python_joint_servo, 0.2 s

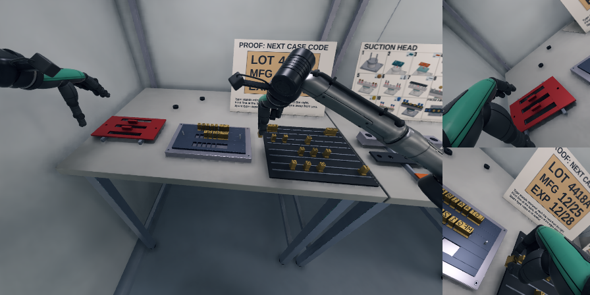R joints 82 42 -59 106 47 -94 60, 585 -150 84, -1 0 -100, 99 -15 -1, 2, tips 15 34 124, 16 58 125, 7 44 63, -10 41 57, -21 40 52. L joints 86 73 -58 103 71 -59 22, 613 332 150, 23 -4 -97, -96 15 -24, 96, tips 15 12 123, 21 -106 124, 4 -106 125, -13 -107 122, -28 -104 102. Torso joints 180. Base. Camera 181 -4 373, 74 -4 -67, -5 -100 1
right.servo_j([1.436, 0.731, -1.029, 1.852, 0.817, -1.639, 1.047])
right.gripper.move(0.002)
right.move_thumb(0.015, 0.034, 0.124)
right.move_index(0.016, 0.058, 0.125)
right.move_middle(0.007, 0.044, 0.063)
right.move_ring(-0.010, 0.041, 0.057)
right.move_little(-0.021, 0.040, 0.052)
left.servo_j([1.494, 1.271, -1.008, 1.795, 1.246, -1.037, 0.383])
left.gripper.move(0.096)
left.move_thumb(0.015, 0.012, 0.123)
left.move_index(0.021, -0.106, 0.124)
left.move_middle(0.004, -0.106, 0.125)
left.move_ring(-0.013, -0.107, 0.122)
left.move_little(-0.028, -0.104, 0.102)
torso.move(0.180)
base.move(0.000, 0.000, 0.000)

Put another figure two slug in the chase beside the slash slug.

right.servo_j([1.480, 0.560, -1.078, 1.743, 0.753, -1.673, 1.101])
right.gripper.move(0.000)
right.move_thumb(0.017, 0.047, 0.120)
right.move_index(0.019, 0.044, 0.120)
right.move_middle(0.007, 0.045, 0.063)
right.move_ring(-0.011, 0.042, 0.056)
right.move_little(-0.021, 0.041, 0.051)
left.servo_j([1.494, 1.272, -1.007, 1.794, 1.248, -1.036, 0.381])
